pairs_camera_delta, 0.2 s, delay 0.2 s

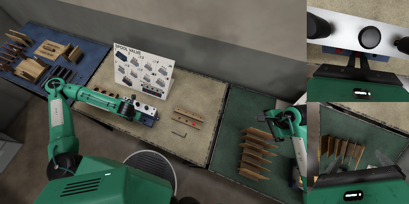R 523 127 680, 7 39 92, -8 -91 40, 110. L -113 94 919, 13 27 96, 91 34 -22, 15. Base. Camera 942, -7 -39 -92

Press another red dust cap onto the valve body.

R: position x=+0 y=+0 z=+0 grip=+1 | L: position x=+0 y=+6 z=+10 rotation rx=+0.0 ry=+0.1 rz=+0.0 grip=-15 | base forward=+0 left=+0 turn_left=+0.0
